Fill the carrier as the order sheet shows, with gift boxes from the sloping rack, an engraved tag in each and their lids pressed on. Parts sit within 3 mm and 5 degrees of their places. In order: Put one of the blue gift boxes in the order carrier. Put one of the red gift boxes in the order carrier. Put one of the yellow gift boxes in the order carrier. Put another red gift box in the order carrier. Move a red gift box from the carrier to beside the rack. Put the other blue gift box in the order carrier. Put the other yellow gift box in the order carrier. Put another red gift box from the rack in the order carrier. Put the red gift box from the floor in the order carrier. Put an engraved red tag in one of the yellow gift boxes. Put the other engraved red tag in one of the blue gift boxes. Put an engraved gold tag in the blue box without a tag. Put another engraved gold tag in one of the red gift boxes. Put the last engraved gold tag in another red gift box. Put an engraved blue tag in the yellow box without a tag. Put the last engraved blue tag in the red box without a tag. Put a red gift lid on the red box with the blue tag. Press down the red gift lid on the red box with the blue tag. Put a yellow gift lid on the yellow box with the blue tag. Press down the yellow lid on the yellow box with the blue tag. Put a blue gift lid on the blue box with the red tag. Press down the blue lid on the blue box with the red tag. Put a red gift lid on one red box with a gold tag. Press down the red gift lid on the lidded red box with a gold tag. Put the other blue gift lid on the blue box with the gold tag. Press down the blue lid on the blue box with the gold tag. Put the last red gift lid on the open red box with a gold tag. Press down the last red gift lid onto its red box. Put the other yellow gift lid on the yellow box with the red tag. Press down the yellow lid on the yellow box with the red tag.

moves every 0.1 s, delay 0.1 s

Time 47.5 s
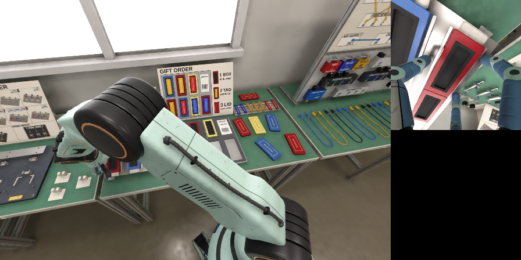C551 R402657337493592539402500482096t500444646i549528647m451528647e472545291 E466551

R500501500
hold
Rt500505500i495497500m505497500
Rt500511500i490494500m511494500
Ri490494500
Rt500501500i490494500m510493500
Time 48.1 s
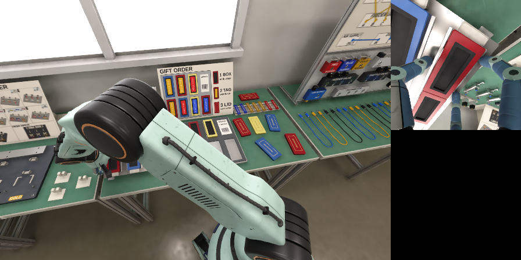C551 R402658337493592540402500481088t500449646i545527647m455527646e471546292 E466551

Rt500501500i498497500m502497500
Rt500506500i493494499m507494499
Rt500512499i487490497m513490497
Rt500512498i486489496m514489496
Rt500515498i485487496m515487496
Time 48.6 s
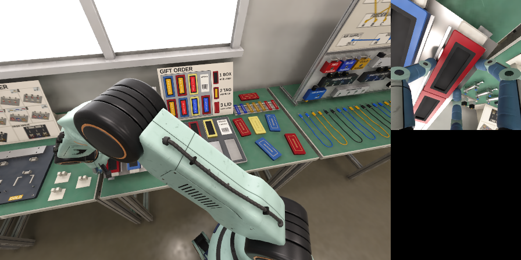C551 R402657337492592540402500481073t500455646i536525647m464525646e471546292 E466551

Rt500517497i487486496m513486496
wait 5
Rt500516497i494487497m506487497
hold
hold
hold
R502501500
R502500500
hold
R502499500
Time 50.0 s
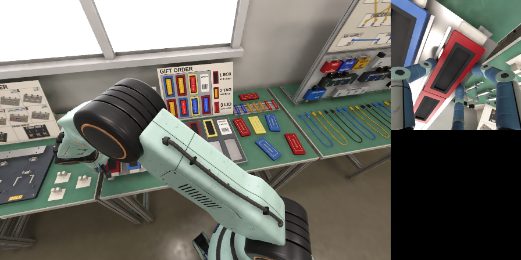C551 R402657336493592540402500481063t500455646i526525645m473525645e472546291 E466551

R502499499
R502498499
Rt500515498i496487498m505487498
R503497499i496488498m504488498
R501497498i499492499m501492499
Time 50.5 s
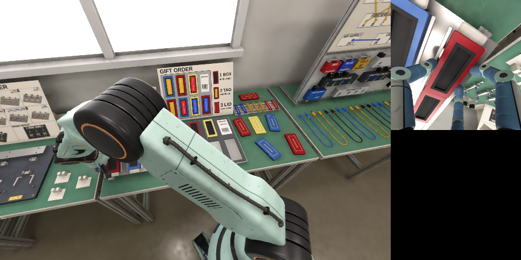C551 R402657336493592540402500481057t500456646i524522645m475522644e472545291 E466551

R500497498t500508499i506497501m494497501
R500496498
Rm496497501
Rt500510499i498494500m502494500
Rt500513498i492492498m508492498
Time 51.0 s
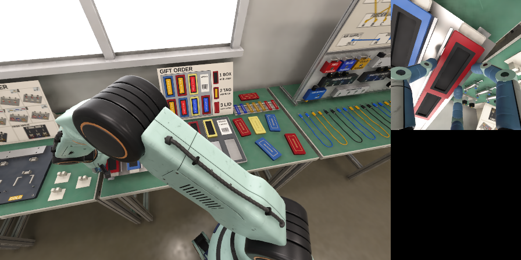C551 R403655335493592540402500481062t500456647i529523646m471522645e472544291 E466551

Rt500514497i491492497
Rt500513498i495494498m505494498
R500502501t500511498i500495499m501496499
R500504502t500508499i503496500m498497500
R500505502t500507500i504497501m497497501
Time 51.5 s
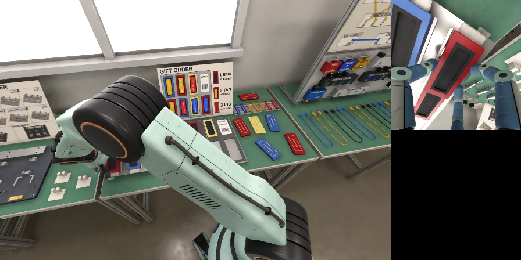C551 R403655335493592540402500481058t500456647i525522645m474522645e472544291 E466551

R500505502t500505500i503498501m498498501
R500504501t500502500i500499500m500499500
Rt500499499i499500499m500500499
Rt500497499i501501499m498501499
Rt500495500i504502500m496502500
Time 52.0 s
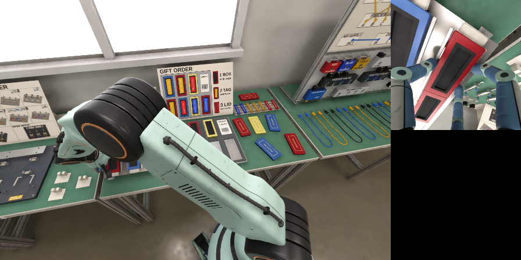C551 R402657336492591540402500481061t500455647i527523645m473523645e472545292 E466551

Rt500490500i516505501m484505501
Ri519506502m481506502
Rt500497500i519505501m481505501
Rt500504499i514502500m485502500
Rt500504500i503498500m492500500
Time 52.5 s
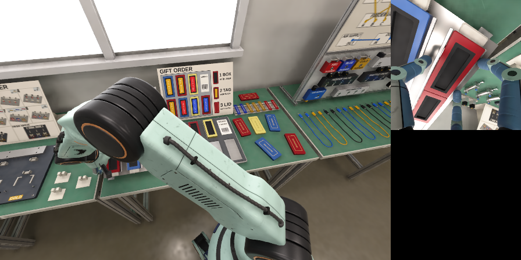C551 R402657336492591540402500481090t500445647i544529647m456528646e472545292 E466551

Rt500503500i496497500m503498500
Ri494497500m507497500
hold
Ri496497500m504498501
Rt500501500i498498501
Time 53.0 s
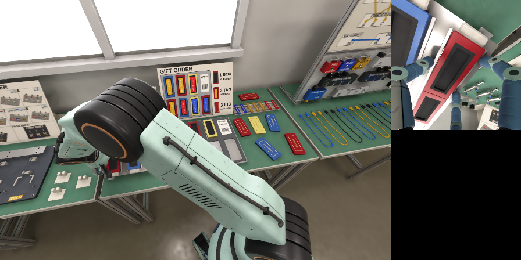C551 R402658336493592540402500481088t500449647i545527646m455527646e472545291 E466551

R501499500t500505500i494495500m506496500
Rt500508499i490493499m511493499
Rt500507499
R501500500t500502500i496495500m504495500
Rt500494500i505499500m494499500
Rt500493500i507499500m493499500
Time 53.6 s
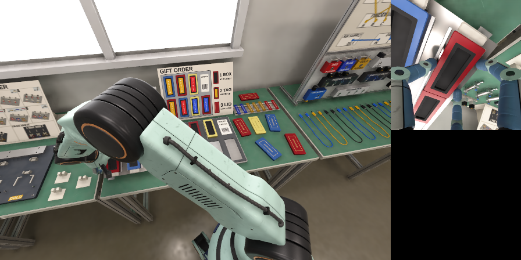C551 R402657336492592540402500481075t500455646i538526646m462526646e472545291 E466551

Rt500494500i507499500m492499500
Rt500504500i499496500m497498500
Rt500502500i499497500m501498500
Rt500506500i492494500m508494500
Rt500509499i486491498m515491498
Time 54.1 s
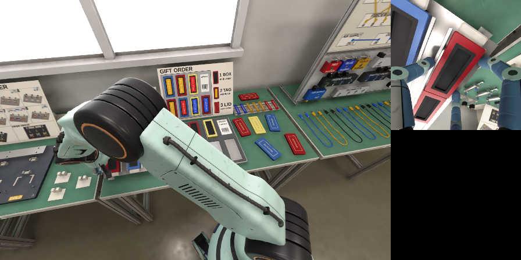C551 R402657336493592540402500481085t500452646i544527646m455527647e472545291 E466551

Rt500513499i482488497m519488497
hold
Rt500510498
hold
Rt500518497i489488497m513485496
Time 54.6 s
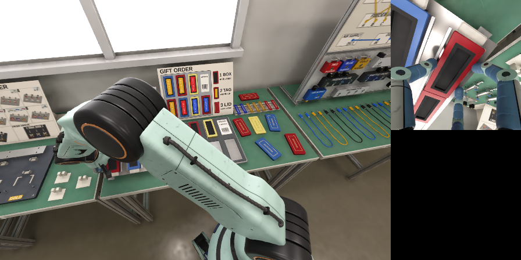C551 R402657336492592540402500481065t500456646i530522645m469526646e472545291 E466551

hold
hold
Rt500515497i494489497m505488497
Rt500512498i499492499m498493500
Rt500509499i503494500m495495501
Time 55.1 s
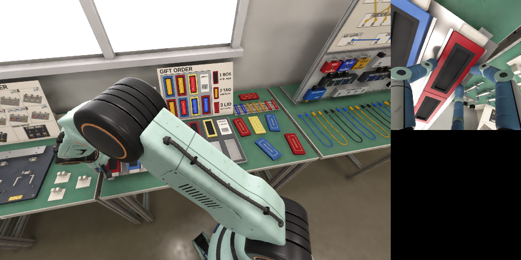C551 R403657336493592540402500481058t500456647i526522645m476522645e472545291 E466551

Rt500508499i505495501m494496501
Rt500507499i505496501m494497501
hold
Rt500508499i502495500m498496500
Rt500510498i500494499m501495499
Rt500511498i498493499m503494499
hold
Ri498493499
R500500499m502495499
R500499499i498494499
R500497499i499494499
R500496498t500510498m502496499
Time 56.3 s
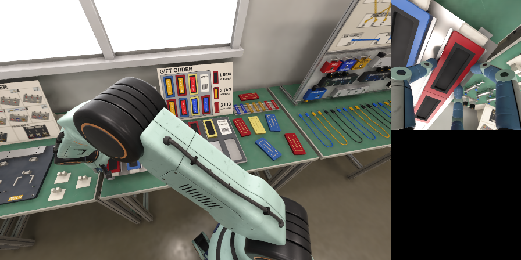C551 R403657336493592540402500482061t500456647i528522645m473522645e472545291 E466551

R500495498m501496500
R500495498
Ri498494499m502496500
hold
hold
R500495498
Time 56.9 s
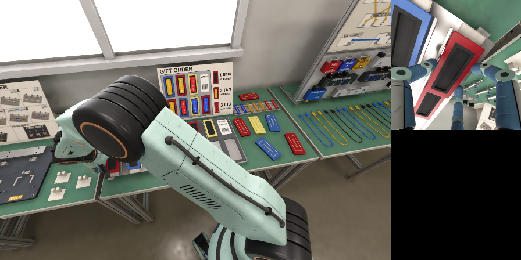C551 R403655335493592540402500482061t500456647i528522645m473523645e472544291 E466551

R500490496
R501485494
R503483493t500508499i499494500m500496500
R508482494i500495500
R516484496498500499500
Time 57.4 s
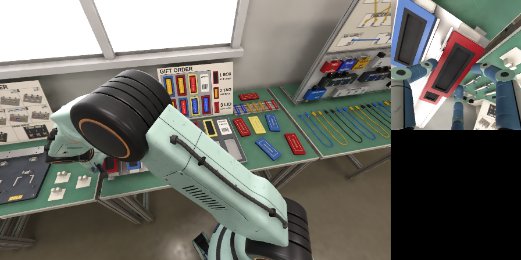C551 R403649333493591540402500481061t500456647i528522646m473523646e475540289 E466551

R526489501496500499500t500507499i499495499
R535495506495500499500
R540499508494501499500
R542499509494501499500
R541500509494500498500
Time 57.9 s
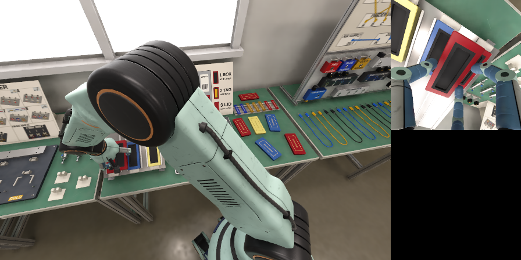C551 R418645334494594533402500482061t500456647i528522646m473523646e486530290 E466551

R541500509494500498500
R542500509494500499500t500508499i498495499m501496499
R543500509494500499500
R542499509494500498500
R540498509495500498500m501496499
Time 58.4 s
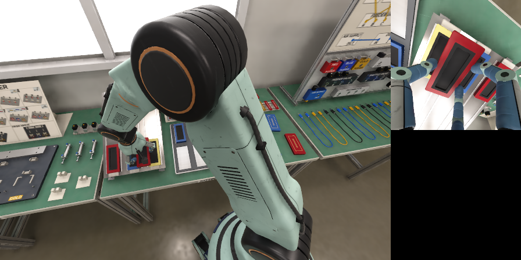C551 R442645338495597523402499481061t500456647i528522645m473523645e499523293 E466551

R540499509495501498500i497495499m502496499
R541501509494501498500t500509499
R540505509493500498500i496494499m503495500
R539509510493500498500
R536517509493500498500
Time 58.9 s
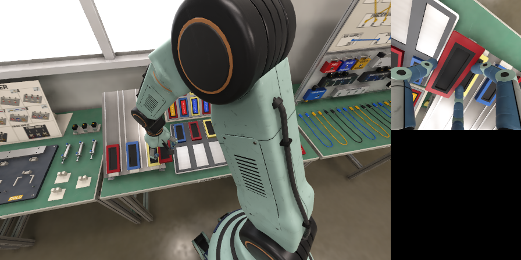C551 R464645343498599512402500482060t500456647i528522645m474523645e509519296 E466551

R532524506493500498500t500508499i499496500m500496500
R524524505495500499500t500507499i500497500m499496500
R516522505496500499500t500506499i501497500m497497500
R510522503i502497500
R506520502t500505499i501497500m499496500
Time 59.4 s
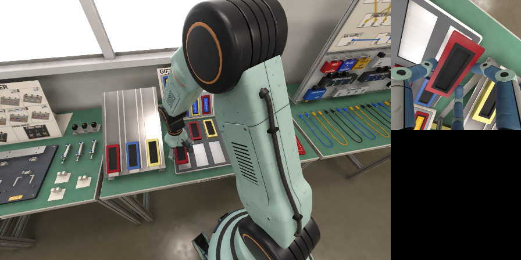C551 R479657346500600500402500482061t500456647i528522646m473523646e510524305 E466551

R503516501t500507499i499496499m501495499
R501512501t500508499i497495499m503495499
Rt500509499i496495499
R500501500m503495499
Ri498495499
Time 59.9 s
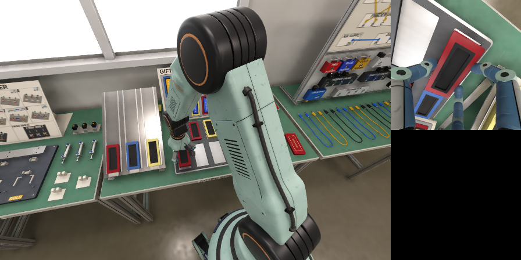C551 R481664347500600500402500482061t500456647i528522645m473523645e507528310 E466551

Rt500508499i499496500m502496500
R500501500t500507499i501496500m500497500
R500504499t500506499m499497500
R500507499i501497500
R500509499
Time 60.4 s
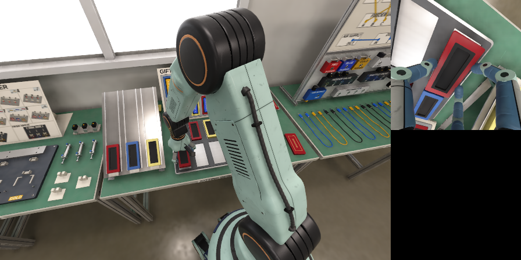C551 R481665347500600500402500482061t500456647i528522646m473523646e507528310 E466551

R500509500i500496499m501496499
R500508500t500507499i499496499
R500506500i498496499m502496499
Rt500508498i497495499m503495499
Rt500509498
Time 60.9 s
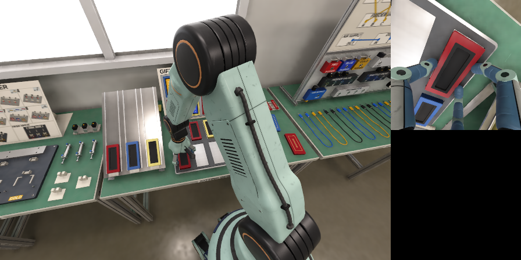C551 R481669347500600500402500482061t500456647i528522645m473523645e505531312 E466551

Rt500509499i497495499m504495499
Rt500510499i496494499
Rt500508499i497496499m503496499
Rt500502500i499499500m501499500
Rt500499500i501501500m499500500
Rt500496500i503501500m496501500
Rt500495500i505502500m495502500
Rt500484500i520507501m479508501
Rt500483500i524509501m476509501
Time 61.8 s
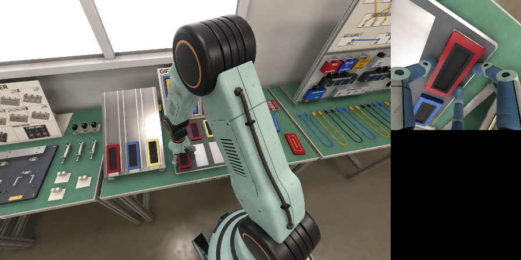C551 R481669347500600500402500482064t500454647i528524645m472524645e505531312 E466551

Rt500487499i524508500m476508500
R500502499t500501500i518504499m481504499
Rt500506500i511501499m488501499
Rm494499499
Rt500504500i500500501m499499500
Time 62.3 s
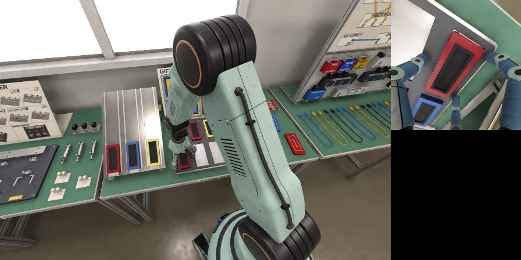C551 R481670346500600500402500482112t500440647i558532645m442532645e505531312 E466551

Rt500509500i487495502m513494502
Rt500514500i478490502m521490502
Rt500515499i476488500m523489500
hold
Rt500507499i487493499m512494499
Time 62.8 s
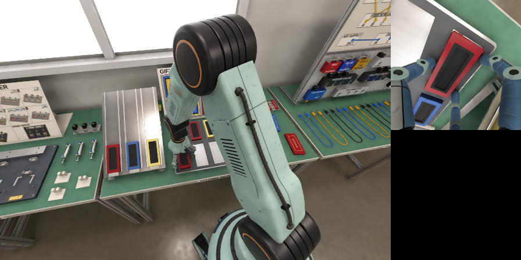C551 R481669346500600500402500482082t500454646i545525647m456524647e505530312 E466551

Rt500503500i499499500m500499500
Rt500502500i504501500m495501500
hold
R500498500t500502500
R500492500
